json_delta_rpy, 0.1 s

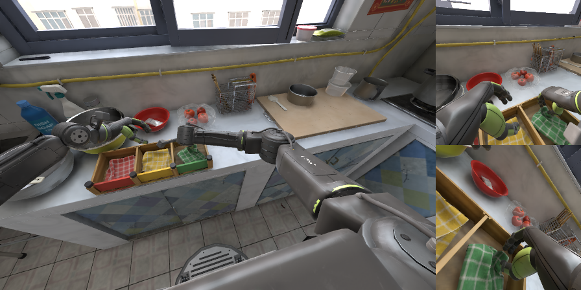R 603 -19 67, 11 -14 -98, 99 2 11, 20, tips 15 30 124, 24 64 125, 6 65 125, -10 40 66, -21 39 59. L 591 156 184, 0 -61 -79, -99 11 -9, 47, tips 15 -16 125, 24 -78 125, 7 -78 126, -10 -40 66, -22 -39 59. Base. Head -15 48. Camera 100 -19 604, 64 -17 -74, -26 -97 0

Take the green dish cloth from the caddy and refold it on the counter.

{"right": {"position": {"x": 2.1, "y": 0.7, "z": -1.3}, "rotation": {"roll": 0.2, "pitch": -0.6, "yaw": -0.1}, "grip": 0.22, "thumb": {"thumb_x": -0.4, "thumb_y": -4.3, "thumb_z": 0.6}, "index": {"index_x": 0.1, "index_y": 2.4, "index_z": 0.2}, "middle": {"middle_x": -0.3, "middle_y": 2.4, "middle_z": 0.5}}}
